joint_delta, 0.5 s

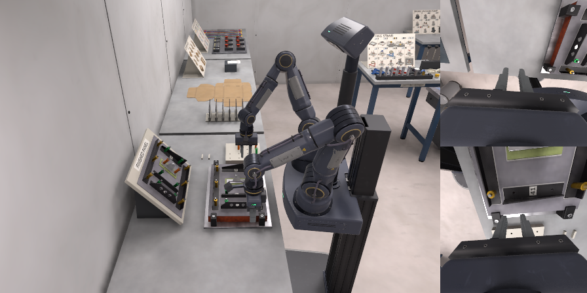R joints 9 25 14 123 -41 42 -60, 369 -199 966, 0 1 -100, 99 13 0, 28. L joints -14 -5 -33 120 -25 60 1, 299 356 1074, 0 0 -100, 13 -99 0, 22. Torso joints 590. Base. Camera 255 1279 1966, 14 -83 -54, -99 -15 -3

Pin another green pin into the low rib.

R710415462517538461221500 L500501500500500500501500 B500500500
